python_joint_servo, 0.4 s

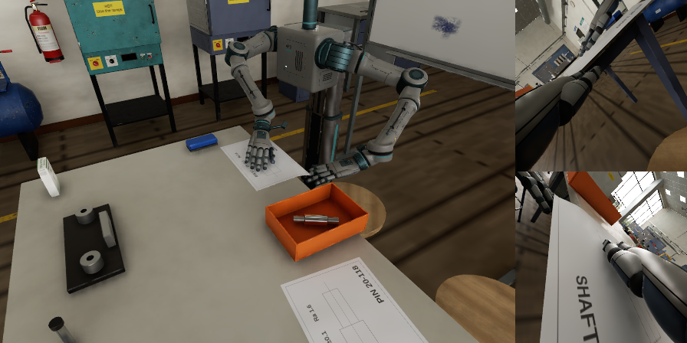R joints 91 -10 65 71 28 37 -117, 537 289 834, 27 17 -95, 60 74 31, 27, tips 50 104 75, 26 141 90, 3 151 95, -17 142 93, -40 120 81. L joints 109 119 49 99 -26 -46 -74, 393 479 793, 31 -17 -94, -81 46 -35, 25, tips 56 -104 74, 27 -140 92, 5 -149 97, -18 -142 92, -39 -120 81. Torso joints 772. Camera 1102 1032 1492, -48 -65 -59, -80 60 -2
right.servo_j([1.580, -0.180, 1.132, 1.246, 0.492, 0.648, -2.049])
right.gripper.move(0.027)
right.move_thumb(0.050, 0.104, 0.075)
right.move_index(0.026, 0.141, 0.090)
right.move_middle(0.003, 0.151, 0.095)
right.move_ring(-0.017, 0.142, 0.093)
right.move_little(-0.040, 0.120, 0.081)
left.servo_j([1.899, 2.075, 0.858, 1.730, -0.460, -0.806, -1.292])
left.gripper.move(0.025)
left.move_thumb(0.056, -0.104, 0.074)
left.move_index(0.027, -0.140, 0.092)
left.move_middle(0.005, -0.149, 0.097)
left.move_ring(-0.018, -0.142, 0.092)
left.move_little(-0.039, -0.120, 0.081)
torso.move(0.772)

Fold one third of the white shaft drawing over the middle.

right.servo_j([1.586, -0.190, 1.103, 1.185, 0.670, 0.512, -2.182])
right.gripper.move(0.012)
right.move_thumb(0.050, 0.104, 0.076)
right.move_index(0.028, 0.136, 0.097)
right.move_middle(0.005, 0.146, 0.101)
right.move_ring(-0.018, 0.141, 0.093)
left.servo_j([1.902, 2.070, 0.855, 1.724, -0.456, -0.808, -1.292])
left.gripper.move(0.026)
left.move_index(0.026, -0.140, 0.092)
left.move_middle(0.004, -0.149, 0.097)
left.move_ring(-0.018, -0.143, 0.092)
left.move_little(-0.040, -0.120, 0.081)
